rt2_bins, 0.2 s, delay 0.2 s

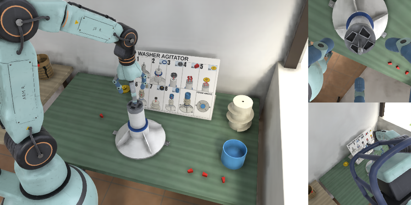R 341 -181 296, 0 0 -100, 0 -100 0, 84, tips 0 -50 147, 43 25 147, -43 25 146. Base. Camera -355 -545 976, 67 27 -69, 31 -95 -7

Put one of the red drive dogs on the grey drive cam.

0 118 113 132 128 128 119 148 128 134 128 124 126 128 133 126 128 128 128 128
